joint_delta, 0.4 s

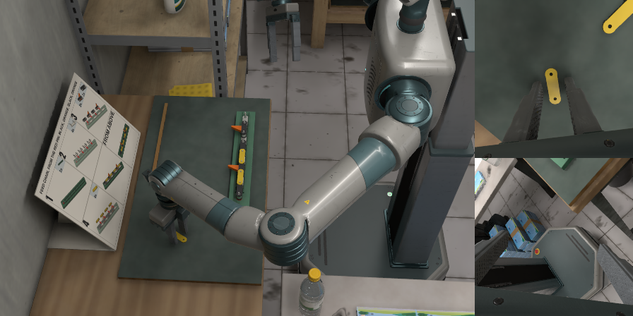R joints 46 83 -55 135 -65 59 -172, 359 -246 105, -8 68 -73, 51 -60 -61, 128. L joints 86 51 -95 90 87 -82 6, 646 370 26, 0 0 -100, -55 -84 0, 32. Torso joints 692. Base. Camera 399 1239 1496, 5 -61 -79, -100 -5 -3

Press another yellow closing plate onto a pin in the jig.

L496502501499501505496468 B500500500
